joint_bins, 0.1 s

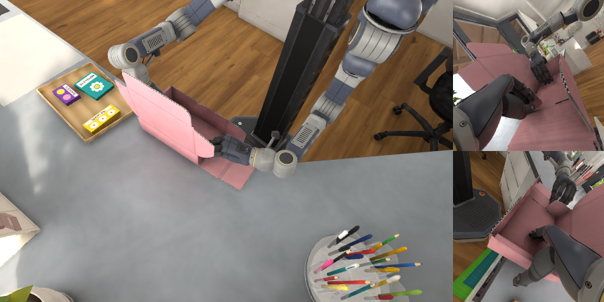R joints 49 43 -60 77 68 -98 -82, 448 -217 773, -1 -10 -99, -14 98 -10, 96, tips 16 -10 123, 21 106 124, 4 107 125, -13 107 121, -28 104 102. L joints 20 -1 -17 89 81 -69 -89, 433 12 789, 28 -63 -72, -29 66 -69, 3, tips 15 -38 124, 21 -57 126, 4 -55 125, -12 -57 121, -28 -59 109. Torso joints 531. Base. Camera 808 282 1554, -45 -26 -86, -65 75 11

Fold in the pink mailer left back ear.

128 128 128 128 128 128 128 255 128 128 128 128 128 128 128 128 128 128 128 128 128 128 128 126 124 125 131 126 139 129 10 128 128 128 128 128 128 128 128 128 128 128 128 128 128 128 128 128 128 128
